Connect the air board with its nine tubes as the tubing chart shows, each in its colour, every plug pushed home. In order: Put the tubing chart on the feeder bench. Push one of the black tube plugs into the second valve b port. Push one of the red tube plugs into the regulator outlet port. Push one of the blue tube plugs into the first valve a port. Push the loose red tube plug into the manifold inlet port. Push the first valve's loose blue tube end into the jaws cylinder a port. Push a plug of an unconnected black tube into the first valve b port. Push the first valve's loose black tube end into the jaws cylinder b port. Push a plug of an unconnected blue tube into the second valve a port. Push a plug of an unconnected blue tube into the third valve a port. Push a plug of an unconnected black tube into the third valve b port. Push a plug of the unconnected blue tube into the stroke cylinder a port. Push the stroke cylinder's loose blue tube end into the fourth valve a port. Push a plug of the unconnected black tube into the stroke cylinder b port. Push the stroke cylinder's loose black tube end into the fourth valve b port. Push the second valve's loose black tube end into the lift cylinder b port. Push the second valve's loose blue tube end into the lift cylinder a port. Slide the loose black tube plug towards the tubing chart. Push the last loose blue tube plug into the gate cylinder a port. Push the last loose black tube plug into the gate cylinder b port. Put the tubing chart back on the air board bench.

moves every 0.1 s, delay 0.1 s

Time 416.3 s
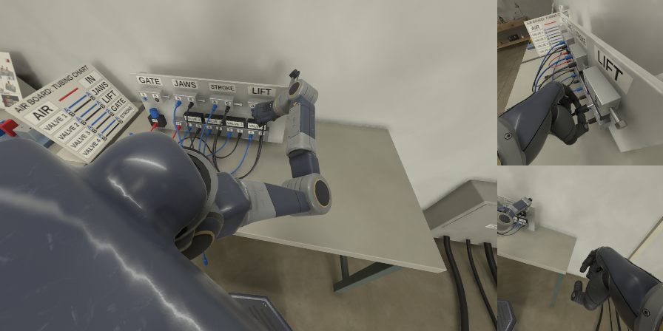C550 R644559193472590535531474592010t517529606i518564608m506544574r490540566l479539559e594567140 L518618408508591542598500481003t519466606i519442608m506455562r490456555l478458550e534595306 E550550

L499500503
L499499503
L500499503
L500499503
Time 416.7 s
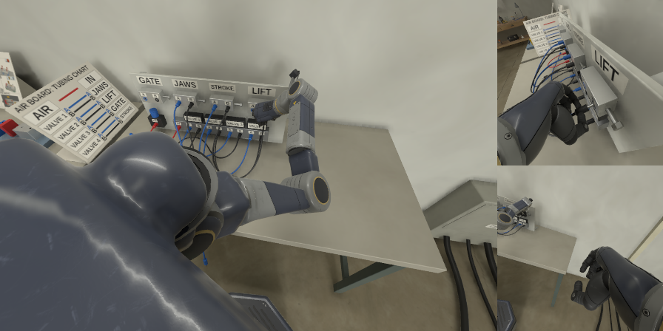C550 R644559192472590535531474592010t517529606i518564608m506544574r490540566l479539559e594567140 L518619409508591542598500481003t519466606i519442608m506455562r490456555l478458550e534595307 E550550

L499498503
L499496502
L500495502t501489495i502512493m500500501
L500496503t502487493i503514491
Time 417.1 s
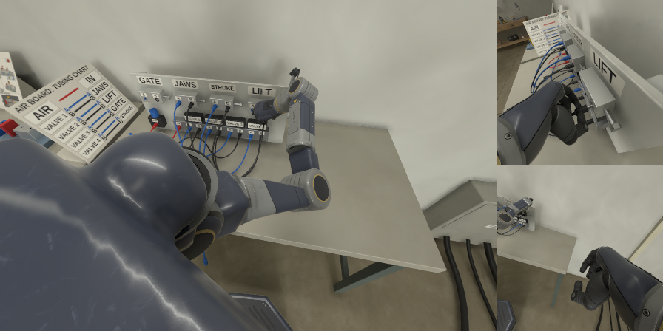C550 R644559193472590535531474592010t517529606i518564608m506544574r490540566l479539559e594567140 L519618410508591542598500481003t518466606i518442608m506455562r490456555l478458550e534594308 E550550

Lt502485492i504516489
Lt502483490i504518487
Lt503481489i505519486
Lt503480489i505520486
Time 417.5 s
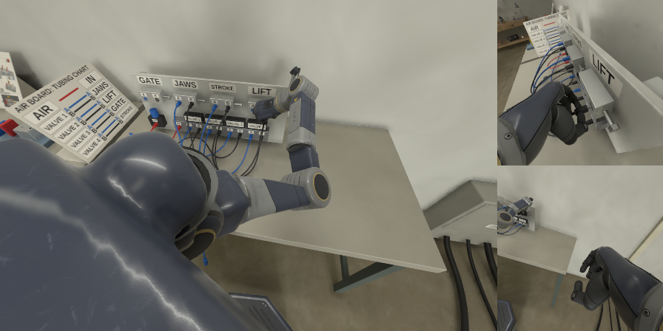C550 R644559193472590535531474592010t517529606i518564608m506544574r490540566l479539559e594567140 L519617410508591542598500481002t518466605i518443607m506455563r490456555l478458550e534593309 E550550

hold
L500498503500500500500
L500498505
L501498507
L501498508
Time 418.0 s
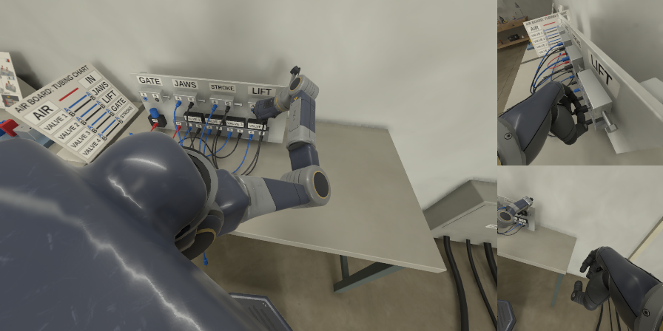C550 R644559193472590535531474592010t517529606i518564608m506544574r490540566l479539559e594567140 L519617411508591541598500482002t518465606i518443607m506455563r490456555l478458550e534593310 E550550

L502498508
L502497508
L501498508
L500499507
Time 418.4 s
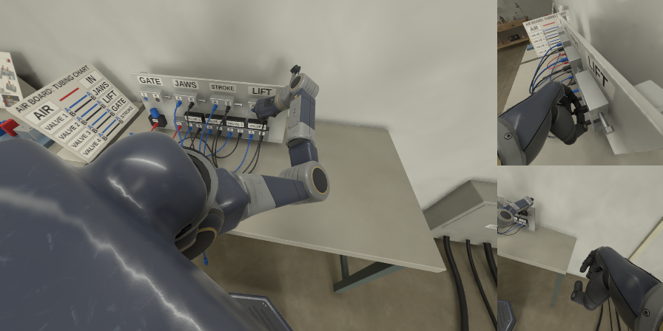C550 R644559193472590535531474592010t517529606i518564608m506544574r490540566l479539559e595567141 L520617413508591541598500482002t517465605i518442607m506454563r490456555l478458550e533592312 E550550

L501499506
L502500506
L502499507
L503498507
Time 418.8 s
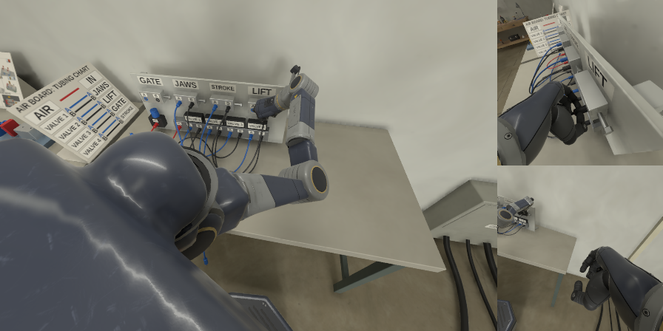C550 R644559193472589535531474592010t517529606i518564608m506544574r490540566l479539559e595567141 L520617414507591541598500482002t517465605i518442607m506454563r490456555l478458550e533591313 E550550

L502497507t504480488
L501497506
L499498501
L497499497
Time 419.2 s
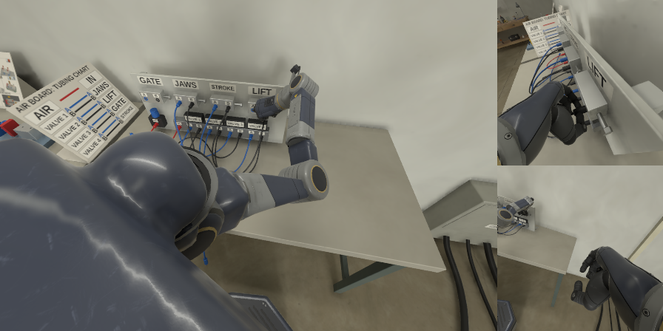C550 R645559193472590535531474592010t517529606i518564608m506544574r490540566l479539559e595567141 L520617414508591541598500482002t516465605i518442608m506454563r490456555l478458550e533591313 E550550

L497500496
L498499497
Lt502484490i504517489m500500499
Li504516490
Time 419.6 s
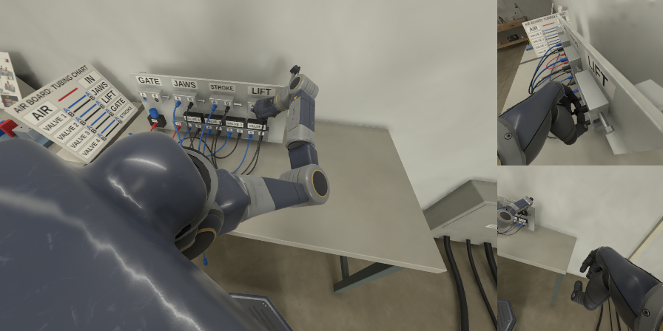C550 R644559192472590535531474592010t517529606i518564608m506544574r490540566l479539559e594567139 L519617412508591542598500481002t518465606i518443607m506454563r490456555l478458550e533593310 E550550

Lt501487493i503513492
Lt500495498i501505498m500500501
Lt500501500i500499500m500500501
Lt500502500i500498500
Lt500503500i500497499
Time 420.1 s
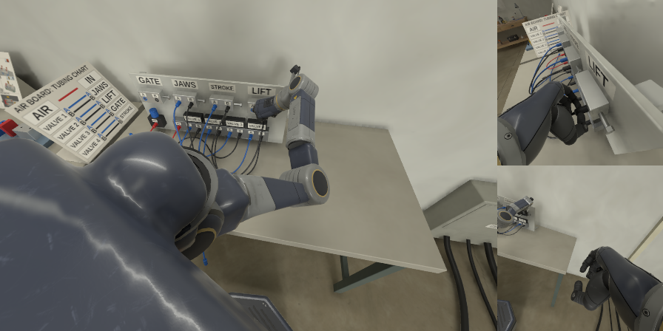C550 R644559192472590535531474592010t517529606i518564608m506544574r490540566l479539559e594567139 L519617412508591542598500481004t518467606i518441608m506455563r490456555l478458550e533592310 E550550

L498500499t500504500i500497499
Lt500504501
Lt500502500i500497500m500501502r500501501l500501501
Lt500500499m500501505r500504503l501503503
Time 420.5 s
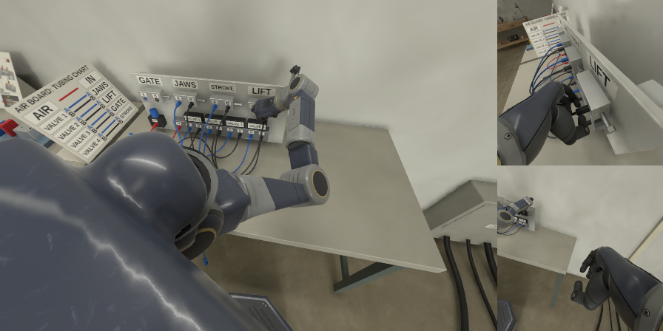C550 R644559192472590535531474592010t517529606i518564608m506544574r490540566l479539559e594567140 L519617412508591542598500481010t518471607i518438607m506455563r490456555l478458550e533593310 E550550

Lt500499499m500500506r500501505l500501504
L498498499t500499500m500500506r500502505l500501503
L498488494i499500500m500500506r500501506l501500506
L498478489500501500500m500501505r500501505
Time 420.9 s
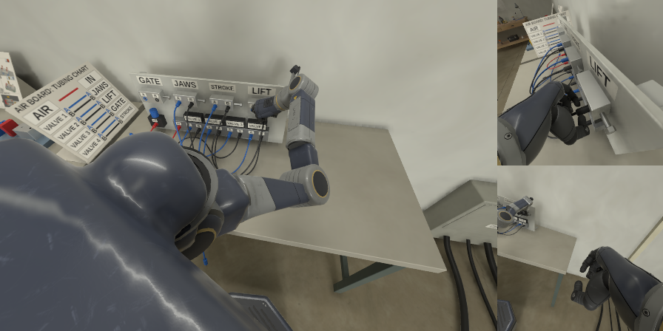C550 R644559192472590535531474592010t517529606i518564608m506544574r490540566l479539559e594567140 L519616411508591541598500481010t518470606i518436607m506455570r490459561l478460554e533593310 E550550

L498477486500506501500r500500504e508497489
L499483485499511501500r500500502l500500502
L502494486499515502500m500500501
L504502489500517502500r500500501
